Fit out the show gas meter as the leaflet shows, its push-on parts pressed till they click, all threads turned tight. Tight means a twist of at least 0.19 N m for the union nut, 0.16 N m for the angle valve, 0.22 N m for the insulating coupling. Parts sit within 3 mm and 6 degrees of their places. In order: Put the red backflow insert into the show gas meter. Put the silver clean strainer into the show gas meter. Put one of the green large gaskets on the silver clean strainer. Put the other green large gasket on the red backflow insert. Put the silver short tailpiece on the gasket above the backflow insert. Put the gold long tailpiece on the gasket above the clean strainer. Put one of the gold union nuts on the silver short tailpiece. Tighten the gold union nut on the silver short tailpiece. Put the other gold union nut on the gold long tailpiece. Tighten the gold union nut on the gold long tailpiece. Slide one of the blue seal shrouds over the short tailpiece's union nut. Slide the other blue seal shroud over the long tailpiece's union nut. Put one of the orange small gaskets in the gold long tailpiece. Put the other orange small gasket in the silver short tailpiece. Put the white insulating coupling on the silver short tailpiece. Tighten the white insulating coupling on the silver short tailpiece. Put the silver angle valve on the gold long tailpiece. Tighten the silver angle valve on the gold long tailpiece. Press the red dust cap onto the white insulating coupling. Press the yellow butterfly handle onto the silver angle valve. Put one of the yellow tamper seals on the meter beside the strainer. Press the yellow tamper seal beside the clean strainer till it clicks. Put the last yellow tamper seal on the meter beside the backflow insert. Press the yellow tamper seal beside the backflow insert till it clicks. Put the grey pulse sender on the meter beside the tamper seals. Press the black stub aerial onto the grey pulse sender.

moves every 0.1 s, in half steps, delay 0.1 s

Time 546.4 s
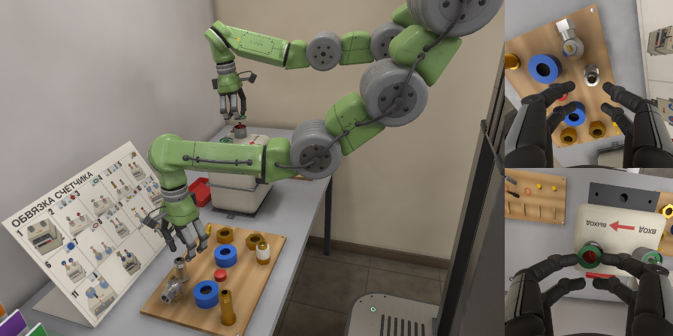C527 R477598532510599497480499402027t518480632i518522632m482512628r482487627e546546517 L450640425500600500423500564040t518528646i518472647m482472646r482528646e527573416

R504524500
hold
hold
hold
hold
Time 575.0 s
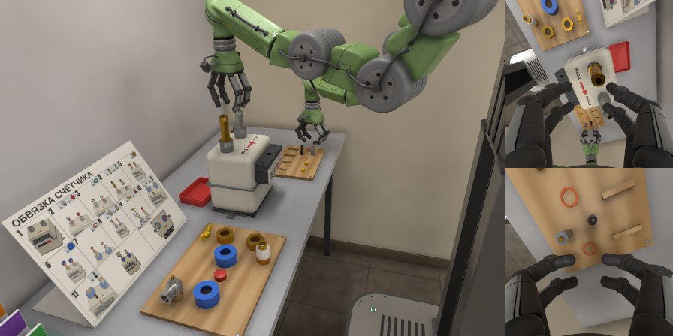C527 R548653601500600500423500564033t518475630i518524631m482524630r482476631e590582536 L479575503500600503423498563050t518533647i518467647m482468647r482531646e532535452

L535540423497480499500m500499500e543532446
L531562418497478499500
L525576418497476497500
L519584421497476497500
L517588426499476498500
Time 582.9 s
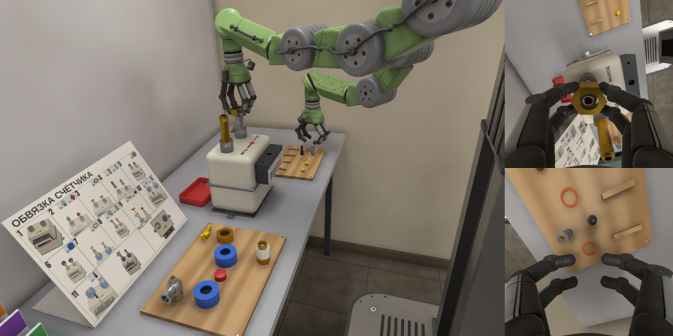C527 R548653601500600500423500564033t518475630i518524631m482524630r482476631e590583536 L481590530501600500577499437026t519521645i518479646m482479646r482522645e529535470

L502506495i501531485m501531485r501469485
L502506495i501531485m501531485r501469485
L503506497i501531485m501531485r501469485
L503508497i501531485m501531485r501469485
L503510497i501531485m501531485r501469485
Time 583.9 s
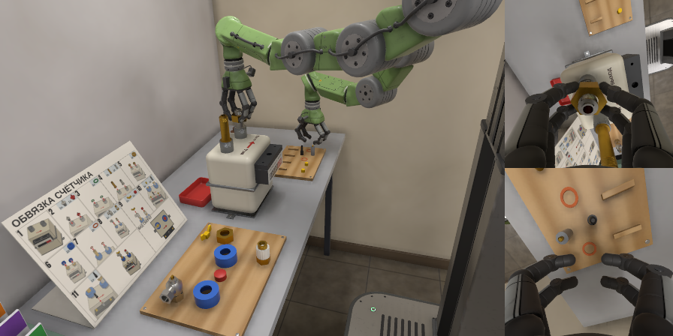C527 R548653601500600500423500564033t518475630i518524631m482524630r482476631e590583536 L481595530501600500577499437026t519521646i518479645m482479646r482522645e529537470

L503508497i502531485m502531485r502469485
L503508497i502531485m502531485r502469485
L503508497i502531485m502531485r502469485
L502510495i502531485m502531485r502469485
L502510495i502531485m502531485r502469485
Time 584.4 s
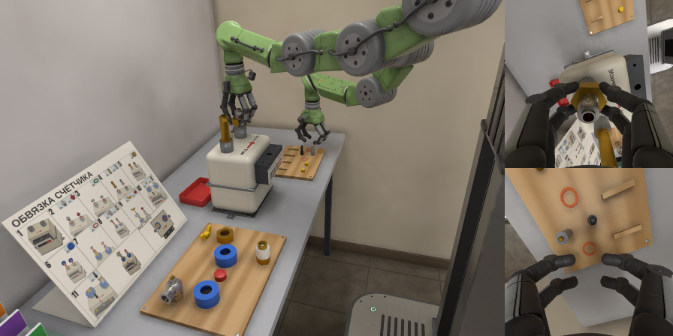C527 R548653601500600500423500564033t518475630i518524631m482524630r482476631e590583536 L481598530501600500577499437026t519521645i518479646m482479646r482522645e529538470

L502508495i502531485m502531485r502469485
L503508497i502531485m502531485r502469485
L503508497i502531485m502531485r502469485
L502506495i502531486m502531486r502468485
L502506495t499478491i502531486m502531486r502468485
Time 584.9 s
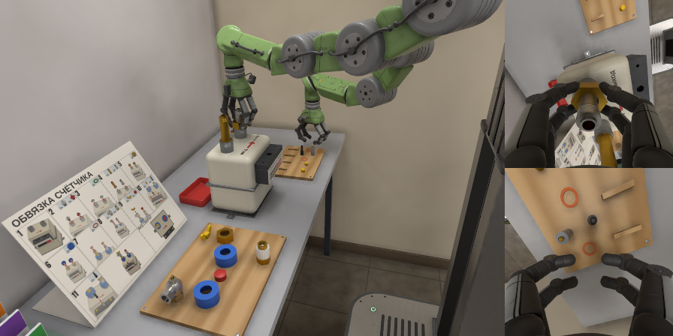C527 R548653601500600500423500564033t518475630i518524631m482524630r482476631e590583536 L481601530501600500577499437026t519521646i518479645m482479645r482522645e529539470

L502506495500500500500i502531486m502531486r502468485
Li502530486m502531486r502468485
Li502530486m502531486r502468485
L502504495i502530486m502531486r502468485
L502500495i502530486m502531486r502468485
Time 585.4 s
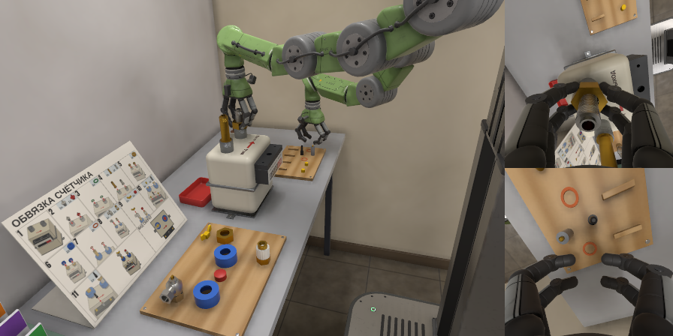C527 R549653601500600500423500564033t518475630i518524631m482524630r482476631e590583536 L481601530500600500577500437026t519521646i518479645m482479645r482522645e530539470

L501496497i502530486m502531486r502468485
L501498497i502531486m502531486r502468485
L502502495i502531486m502531486r502468485
L504504494i502531486m502531486r502468485
L505502496i502531486m502531486r502468485
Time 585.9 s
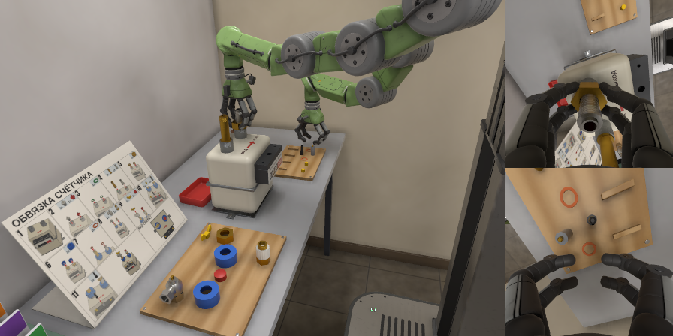C527 R548653601500600500423500564033t518475630i518524631m482524630r482476631e590583536 L481601530501600500577499437026t519521646i518479645m482479645r482522645e529539470

Li502531486m502531486r502469485
Li502531486m502532486r502469485
Li502531486m502532486r502469485
Li502531486m502532486r502469485
L505502496500516500500i502531486m502532485r502469485
L505502496500558500500i502531486m502532485r502469485
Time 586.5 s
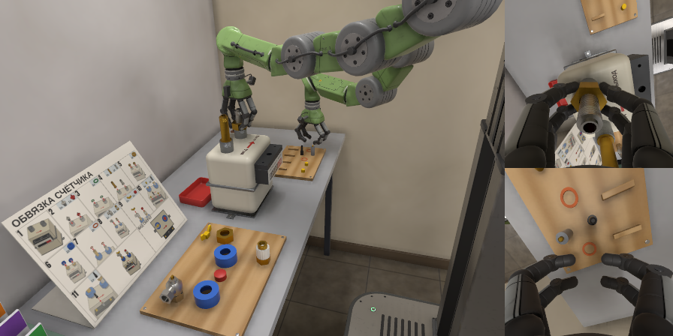C527 R548653601500600500423500564033t518475630i518524631m482524630r482476631e590583536 L481602530501600500577500437026t519521646i518479645m482479646r482522645e529539470

L504502494500592500500i502531486m502531486r502469485
L504502494499606498500i502531486m502532486r502469485
L504502494499608498500i502531486m502532485r502469485
L504502494500608500500i502531486m502532485r502469485
L504500494500608500500i502531486m502531486r502469485
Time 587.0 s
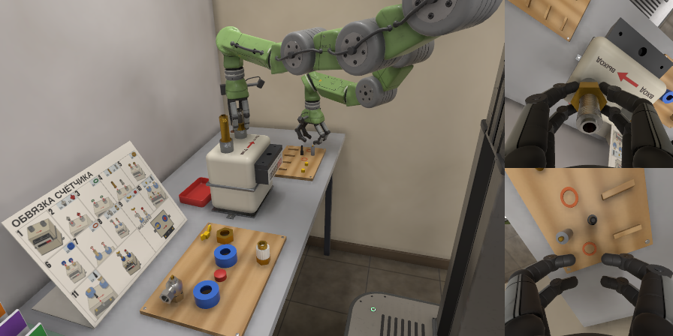C527 R548653601500600500423500564033t518475630i518524631m482524630r482476631e590583536 L481602530501600499510499401026t519521646i518479645m482479646r482522645e529537470

L504500494500606500500i502531486m502531486r502469485
L504502494500606500500t499479491i502531486m502532485r502469485
L504500494500606500500i502531486m502532486r502469485
L504500494500608500500i502531486m502531486r502469485
L502500495500608500500i502531486m502532485r502469485
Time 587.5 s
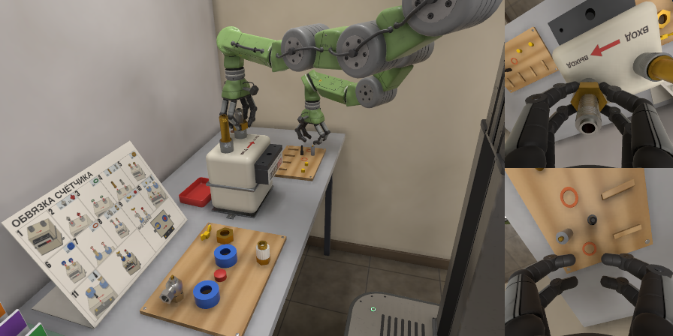C527 R548653601500600500423500564033t518475630i518524631m482524630r482476631e590583536 L481602530500600499422500437026t518521646i518479645m482479646r482522645e530535470

L502500495500606500500i502531486m502531485r502468485
Re497496503 L502500495500606500500i502531486m502532485r502469485e500506500
L502500495501606502500i502531486m502531486r502468485
L502500495501608502500i502531486m502531486r502469485e502506499
L502500495500606500500i502531486m502531485r502469485
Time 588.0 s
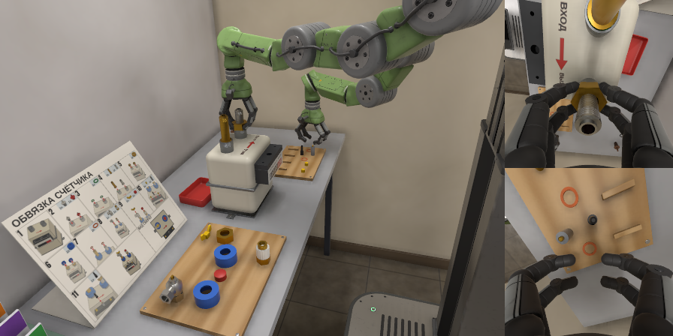C527 R548653601500600500423500564033t518475630i518524631m482524630r482476631e590582536 L481602530499600500405499532026t518521646i518479645m482479646r482522645e530534470

L502500495500606500500i502531486m502531486r502468485e496496502
L502500495500606500500i502531486m502531486r502468485e500504500
L502500495501608502500i502531486m502531486r502468485
L503500497500606500500i502531486m502531486r502468485e500496500
Re497500503 L503500497500606500500i502531486m502531486r502468485e496500502
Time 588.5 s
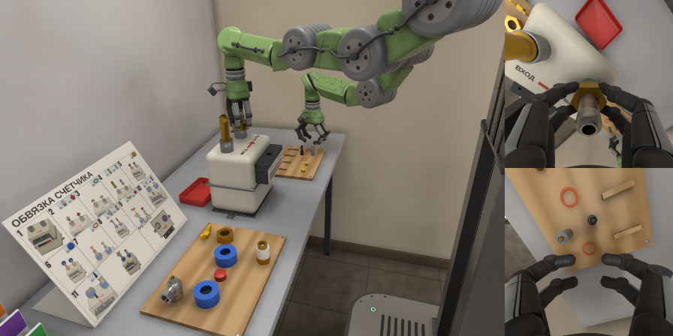C527 R548653601500600500423500564033t518475630i518524631m482524630r482476631e590583536 L481602530499600500476499597027t518521646i518479645m482479646r482522645e530534469

L503500497500606500500i502531486m502531486r502469485
Re497496503 L503500497500606500500i502531486m502531486r502469485e496502502
L503500497500608500500i502531486m502531486r502469485
Re497496503 L503500497502608499500i502531486m502532485r502469485e496500502
L503500497502592499500t499487495i502520493m502520493r502480492
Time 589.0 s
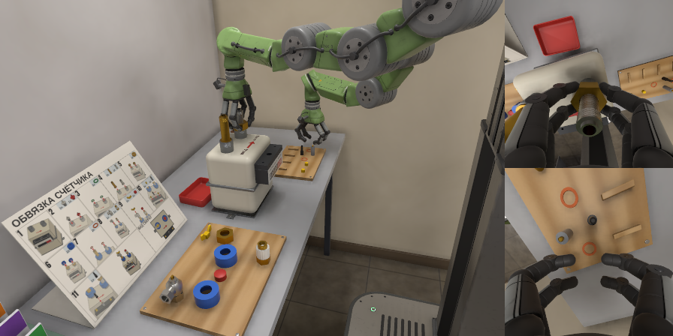C527 R548653601500600500423500564033t518475630i518524631m482524630r482476631e590583536 L481602530500600500569500573027t518521646i518479645m482478646r482522645e530534470

L502496495500554500500t500498499i500504499m500504499r500496499
L502494495500520500500t500501500i500499500m500499500r500501500
Lt500501500i500499500m500499500r500501500
L504496494500484500500t500501500i500499500m500499500r500501500
L504496494500442500500t500502500i500498500m500498500r500502500
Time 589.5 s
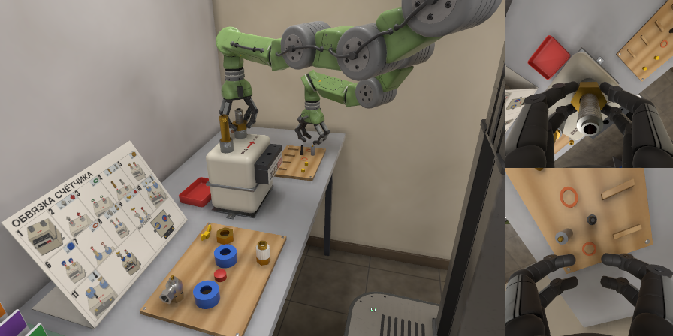C527 R548653601500600500423500564033t518475630i518524631m482524630r482476631e590583536 L481602530501600501593499536031t519523646i518476646m482476646r482524646e529533470

L503496497500408500500t500508500i500492500m500492500r500507500
L503498497501396502500t500509500i500491500m500491500
L503498497501394502500t500508500i500492500m500491500r500506500
L502498495500392500500t500502500i500497500m500497500
L501498497500392500500
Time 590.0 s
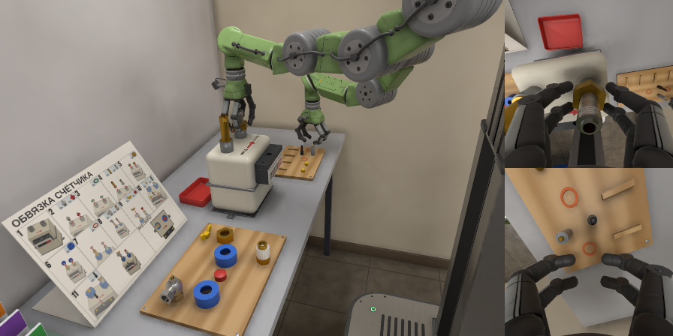C527 R548653601500600500423500564033t518475630i518524631m482524630r482476631e590583536 L481602530499600501541500591049t519533646i518468646m482467646r482530646e530538469

L501498497500394500500r500501501
L503498497500394500500
L502498495500392500500m500501500
L502498495500392500500
L503498497501392502500
